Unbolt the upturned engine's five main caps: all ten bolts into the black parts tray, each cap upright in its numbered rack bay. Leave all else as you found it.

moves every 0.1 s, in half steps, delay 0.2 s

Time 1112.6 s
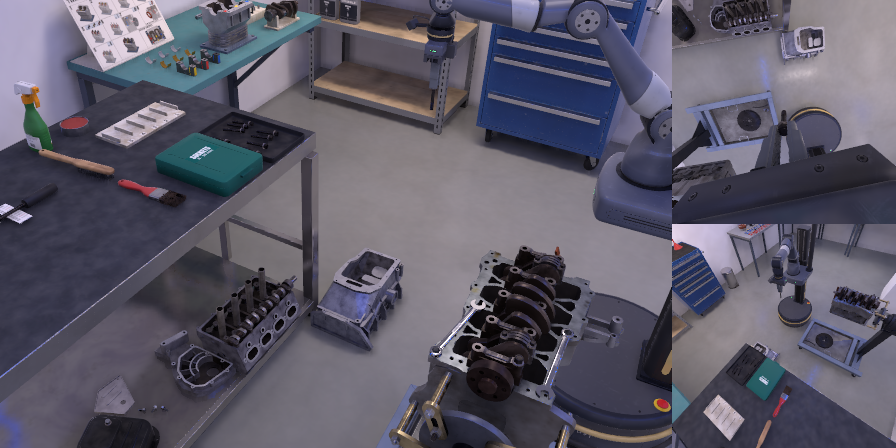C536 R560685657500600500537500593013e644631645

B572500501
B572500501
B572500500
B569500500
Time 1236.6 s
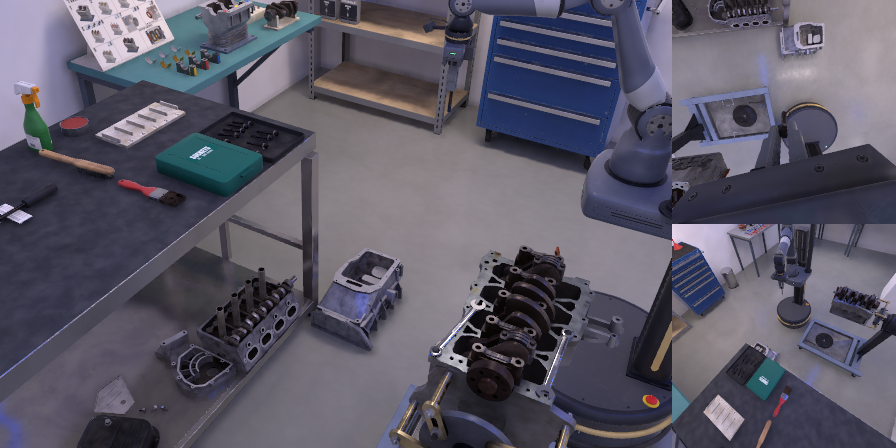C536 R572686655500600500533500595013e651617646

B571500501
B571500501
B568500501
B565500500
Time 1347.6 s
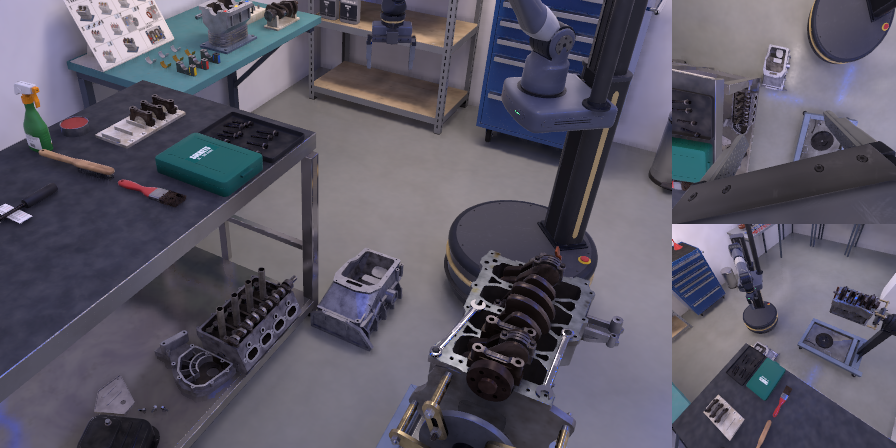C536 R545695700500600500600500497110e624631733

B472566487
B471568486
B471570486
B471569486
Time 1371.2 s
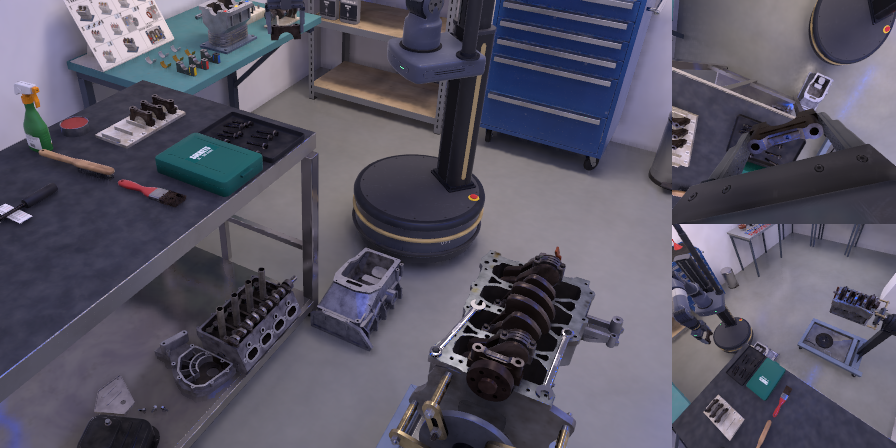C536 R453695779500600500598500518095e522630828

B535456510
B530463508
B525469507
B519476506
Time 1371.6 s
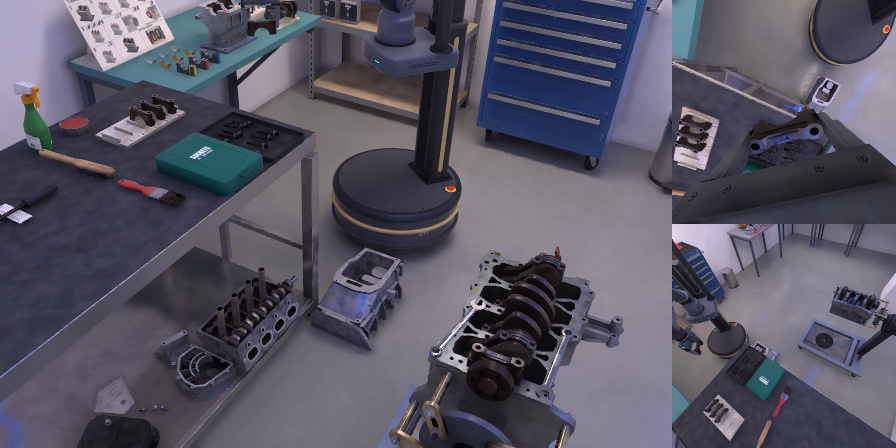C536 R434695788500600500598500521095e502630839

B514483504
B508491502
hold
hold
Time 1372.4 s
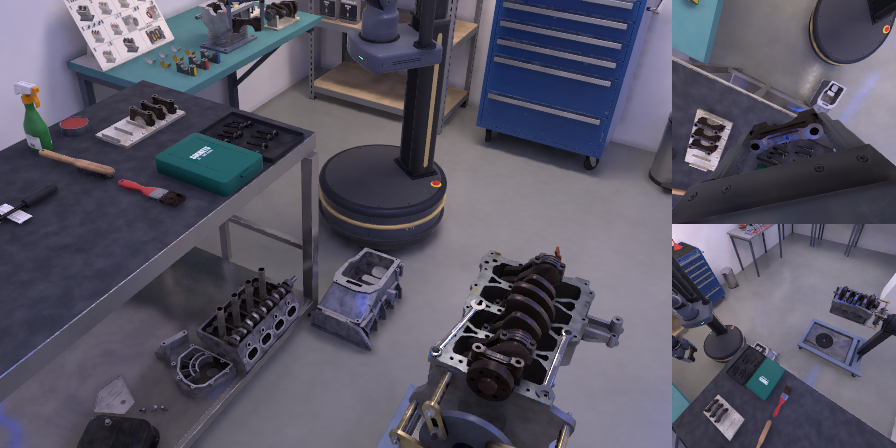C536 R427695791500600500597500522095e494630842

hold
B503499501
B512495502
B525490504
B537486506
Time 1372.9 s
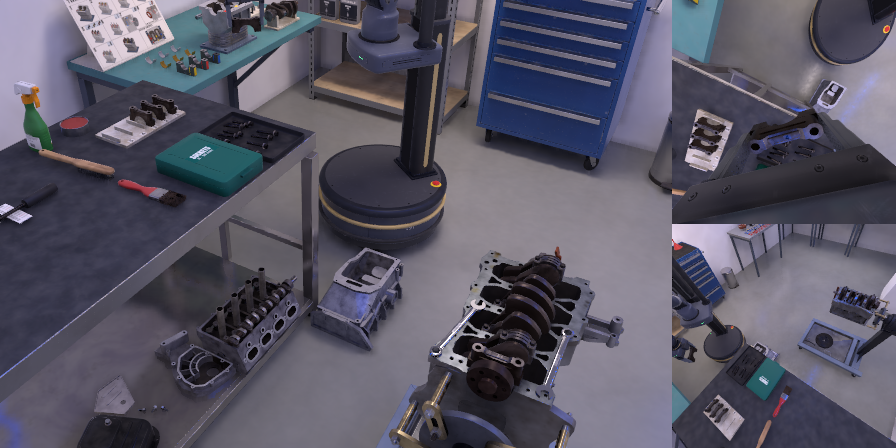C536 R426695790500600500597500523095e492630842

B547482508
B554480509
B557478510
B556479510
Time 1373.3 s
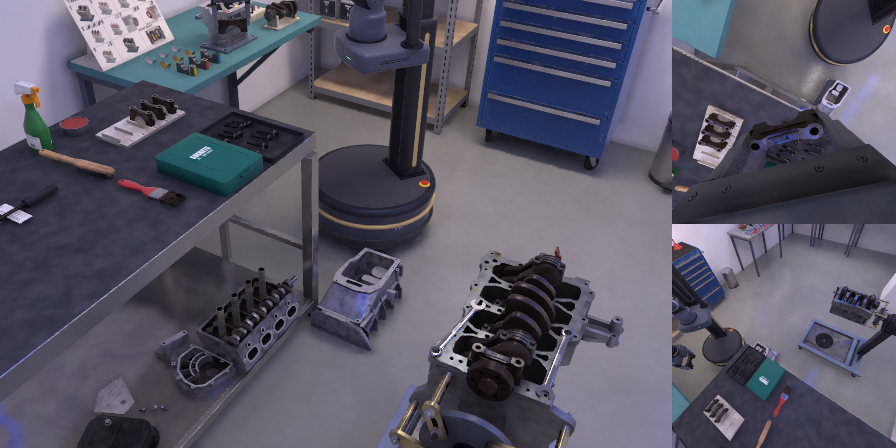C536 R410695787500600500597500524095e472630840

B553480509
B546482508
B538485507
B526490505
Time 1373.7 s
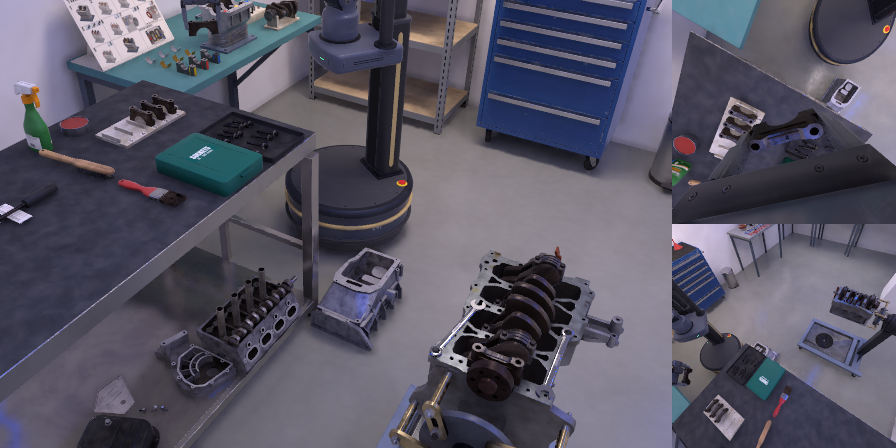C536 R387695782500600500596500527095e450630837

B513495502
B508499501
B515502502
B528503505
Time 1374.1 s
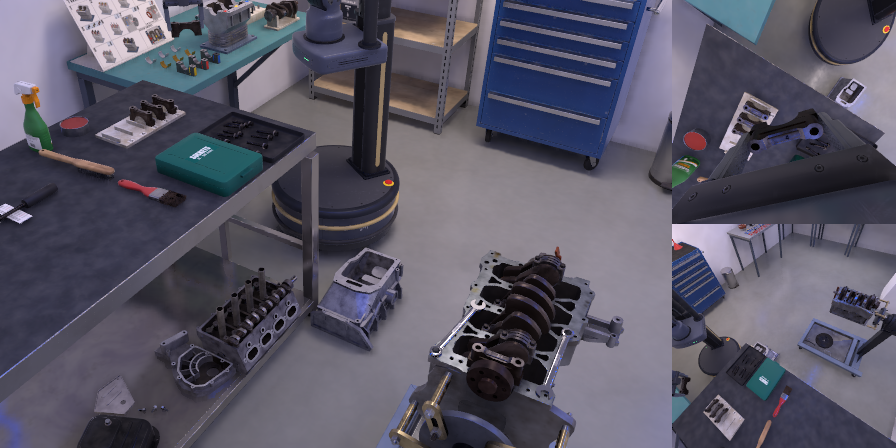C536 R379695780500600500596500528095e442630835

B541504508
B550505510
B558506511
B561507511
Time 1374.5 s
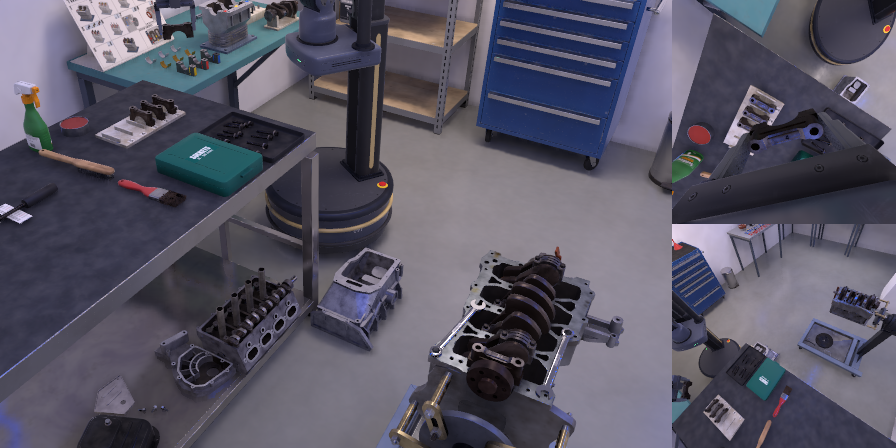C536 R369695770500600500595500530095e429630825

B563507511
B559506511
B553506510
B544505509
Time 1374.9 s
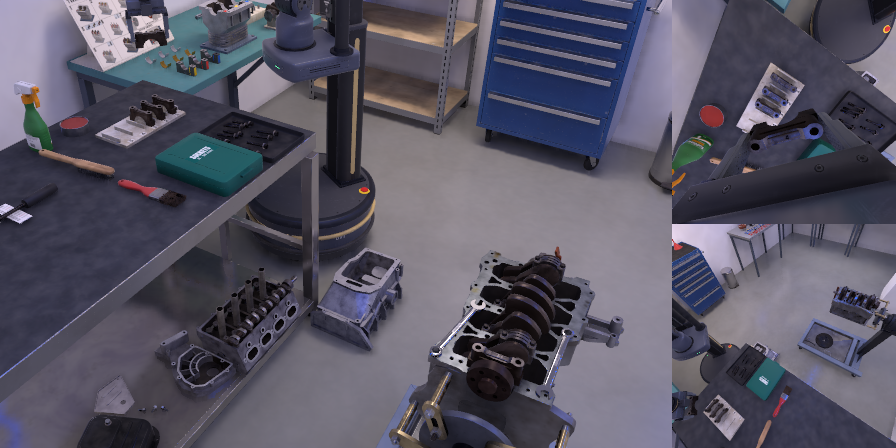C536 R348695748500600500594500534095e409630808

B534504507
B521502504
B509501501
hold
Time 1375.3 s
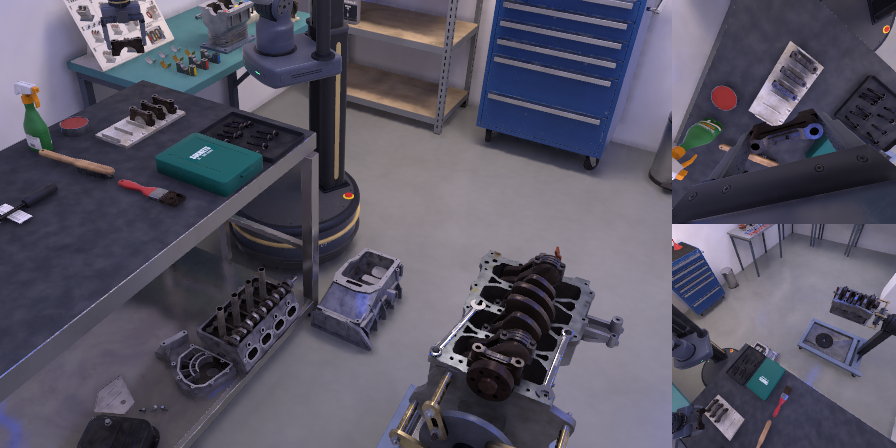C536 R338695737500600500593500535095e398630798

hold
hold
hold
R498502500500508500500
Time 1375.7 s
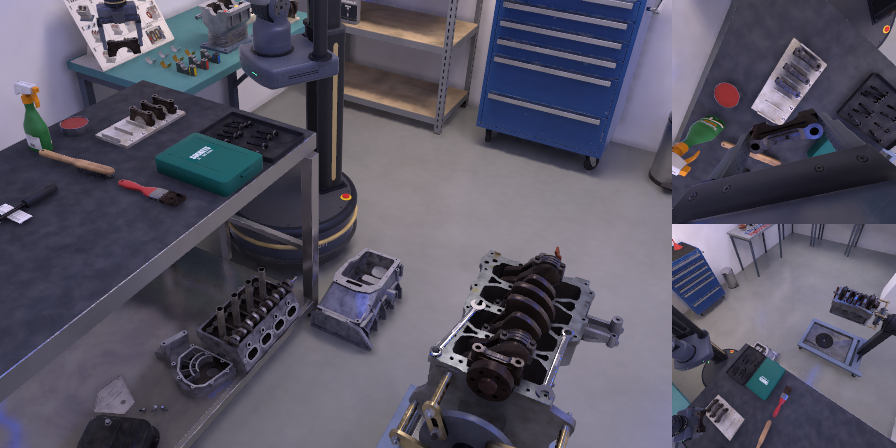C536 R339695737500600500593500535095e398630797

R496508497500516500500
R495520493500524500500
R493528491500530500500
R491534491500532500500
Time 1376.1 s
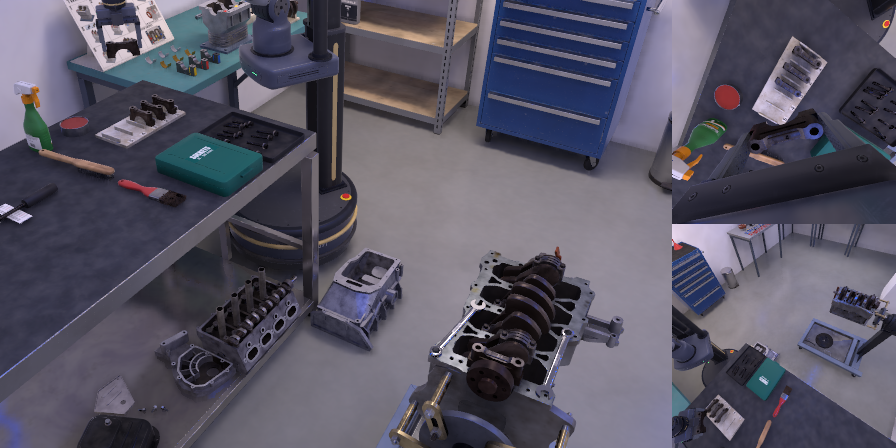C536 R338697736500600500596500528095e396632796

R491534493498532500500
R493538495498534500500
R493540495500534502500
R493548495500534500500
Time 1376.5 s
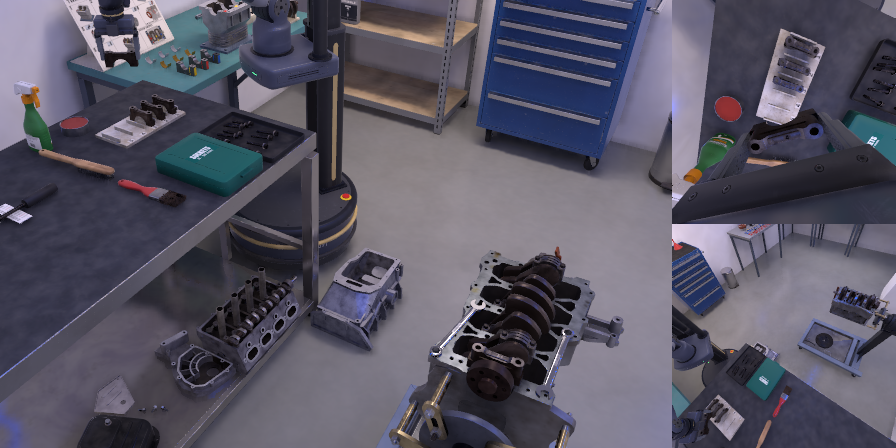C536 R336705734500600500600500504095e394636794

R495550495500532500500
R496554497500534500500
R499554496500534500500
R498558498498534500500
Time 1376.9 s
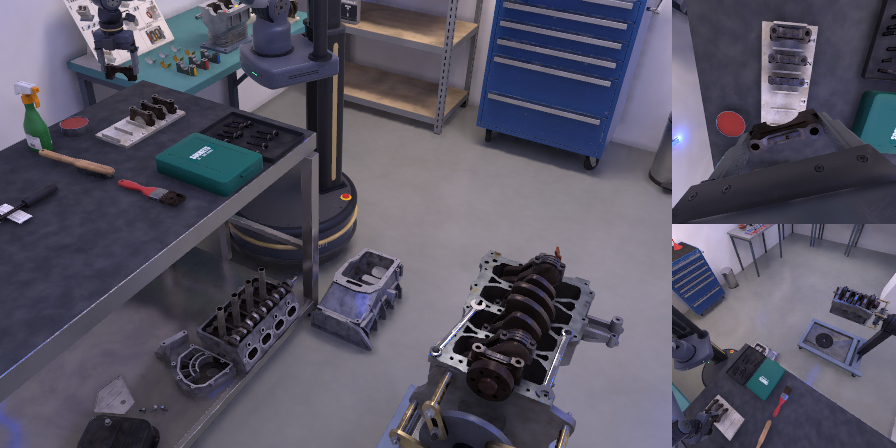C536 R334717732500600501598500478095e392641791

R498560498498532500500
R498566500500526500500
R498568500500518502500
R500558500500510502500
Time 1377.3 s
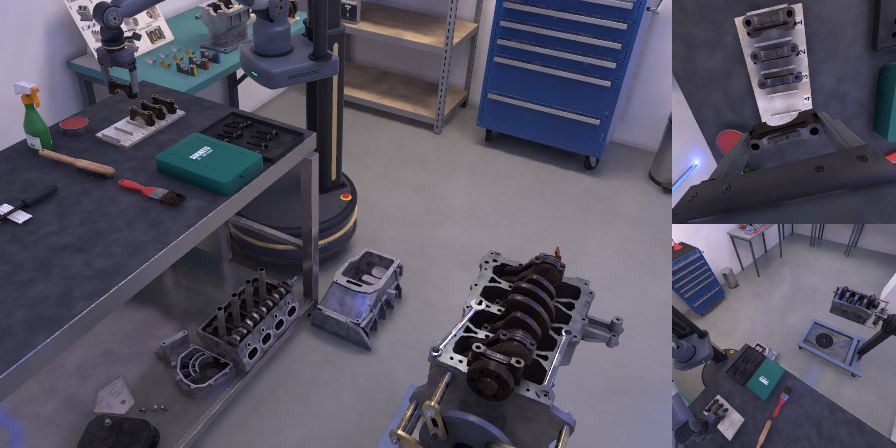C536 R333731731500600500589500455095e389646788

R502540502
R504518503
hold
hold
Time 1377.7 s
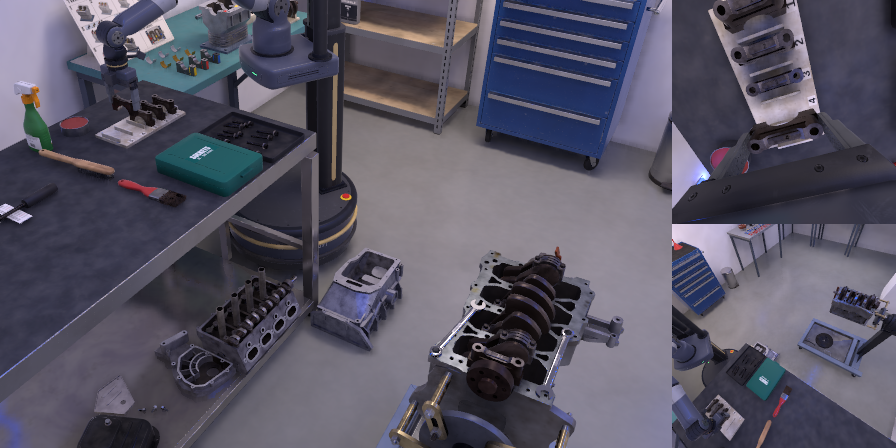C536 R333743731500600500586500449095e388650786

hold
R500496502
hold
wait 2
R501506504
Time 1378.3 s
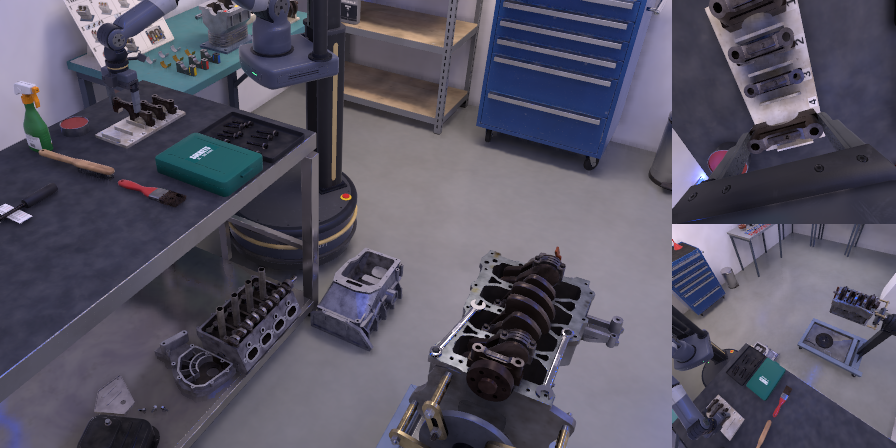C536 R334743730500600500586500449095e388650786

R503518504
R503526504
R504524503
R504524503
R502524502
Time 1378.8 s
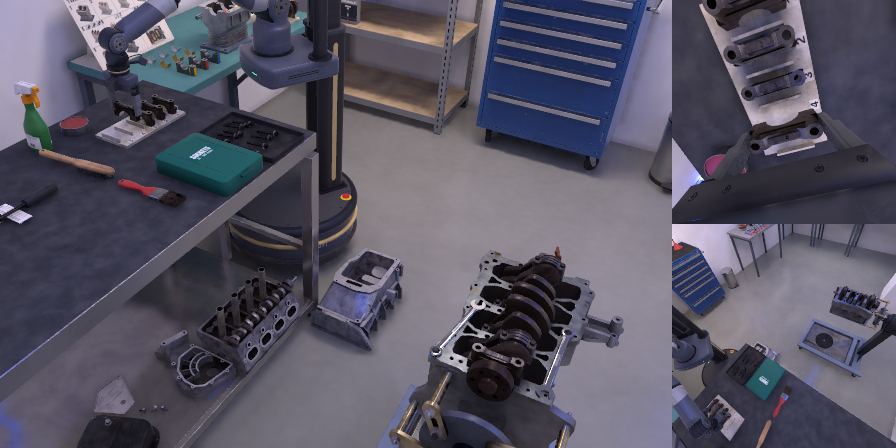C536 R334748731500600500586500449095e387652786

R501524504
R500520502
R500512502
R502506502
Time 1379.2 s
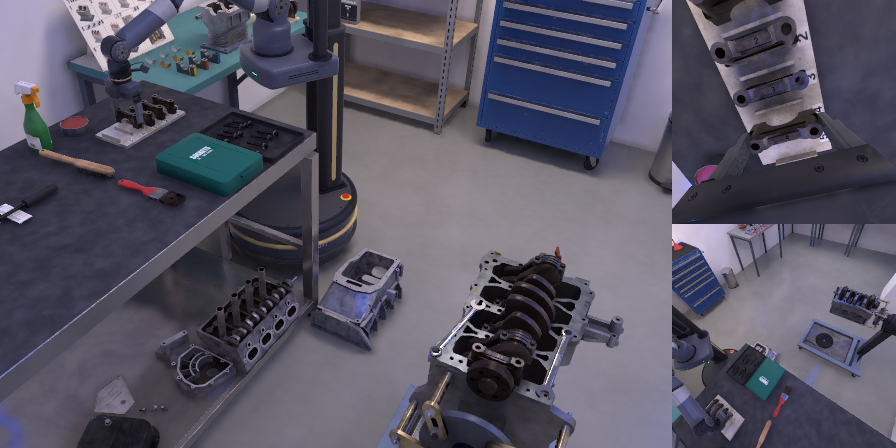C536 R334754731500600500586500449095e386655785

R501502504
R502502502
R500502502
R500500502
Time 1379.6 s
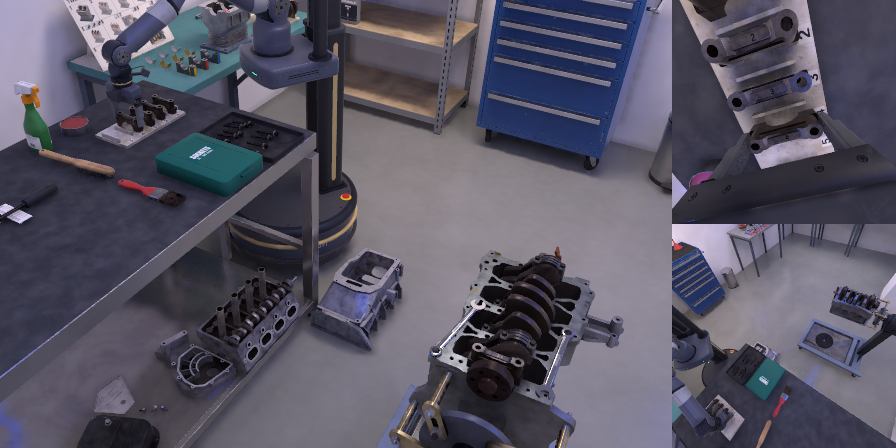C536 R334757731500600500586500449095e386656784

hold
hold
hold
R500498502500500500515
hold
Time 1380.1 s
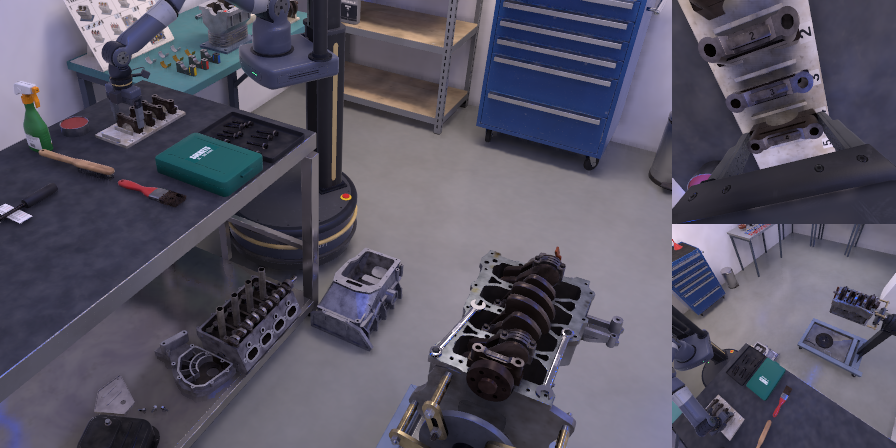C536 R334757731500600500586500449095e385656784

hold
hold
hold
hold
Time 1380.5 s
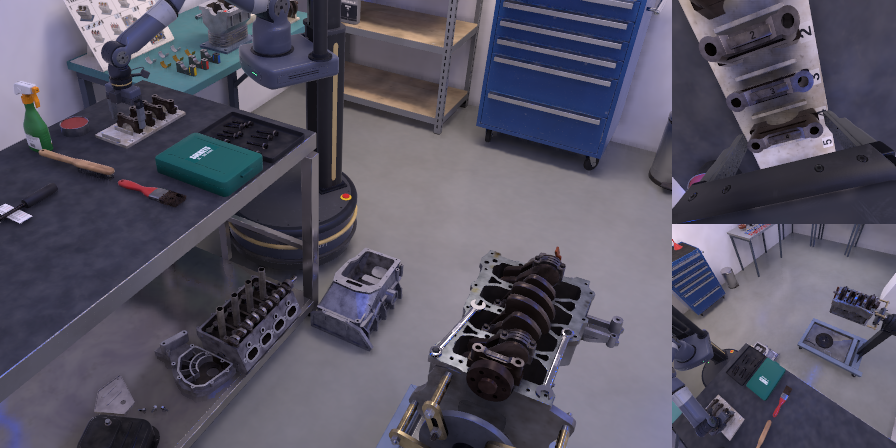C536 R334757731500600500586500449110e385657784

R499480504
R499458504
R501436504500494500500
R502424502500486500500
R502416502500476500500
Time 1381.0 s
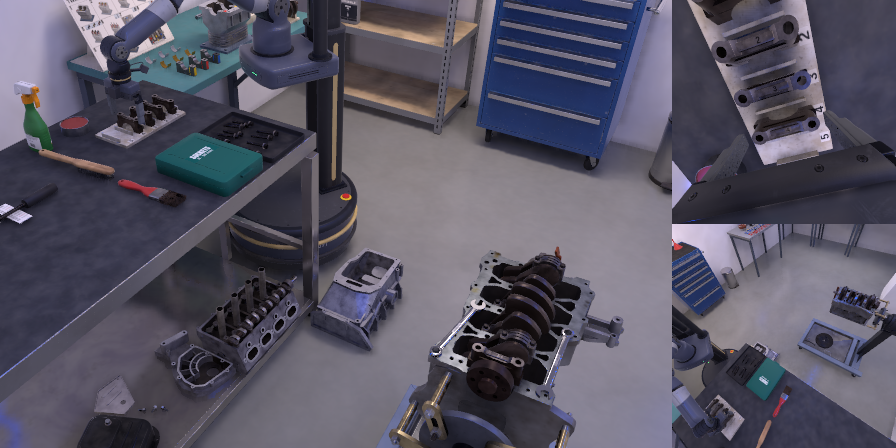C536 R334750731500600500587500451110e387652786

R501420504500470500500
R503422504500468500500
R503424504500466498500
R503426504500466498500
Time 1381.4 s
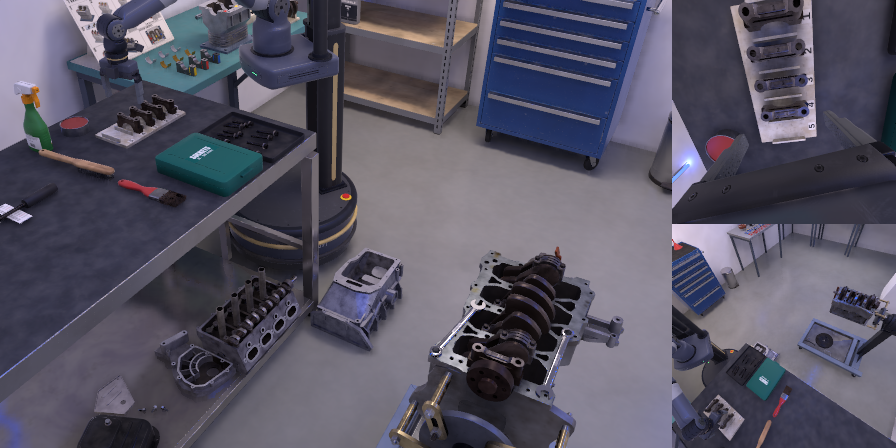C536 R334732732499600500595501470110e390644789

R505428507500468500500
R509430509500468500500
R509430509500466500500
R509434509500466500500
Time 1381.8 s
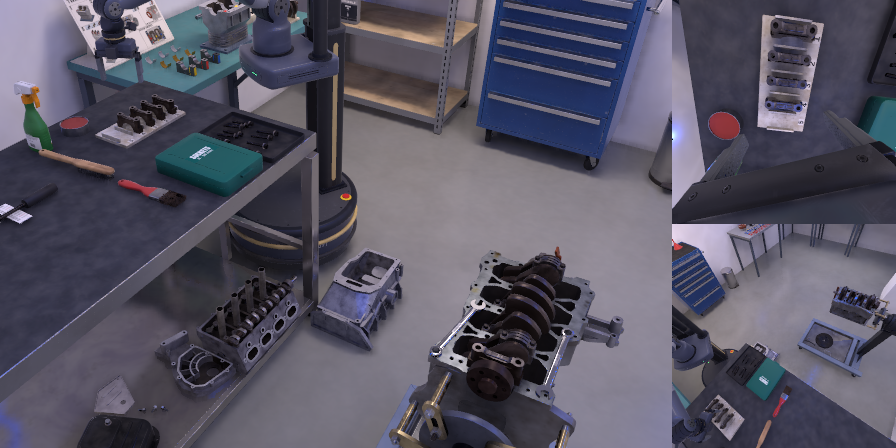C536 R335717733500600500600500495110e393639792

R511434511500468500500
R510436513500468500500
R510440513500468500500
R511452511500474500500
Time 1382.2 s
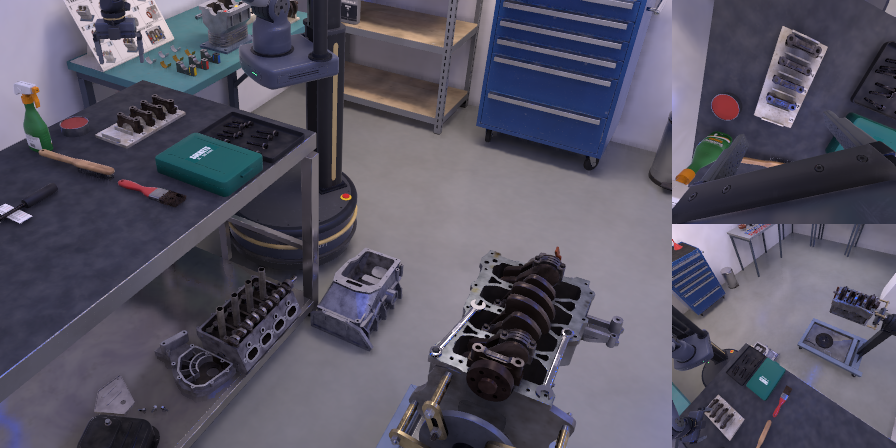C536 R337701735500600500597500523110e396633795

R509466509500482500500
R505482507500490500500
hold
hold
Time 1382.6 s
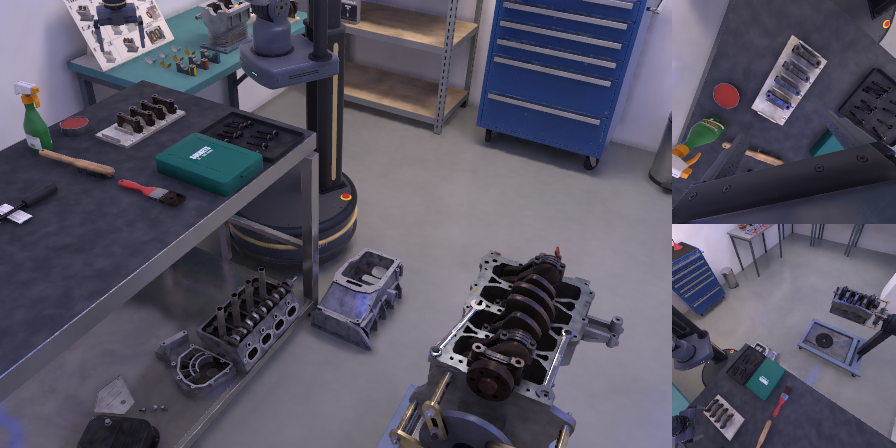C536 R339695736500600500594500534110e397631797

hold
B497500499
B488499498
B475498496
B462497493
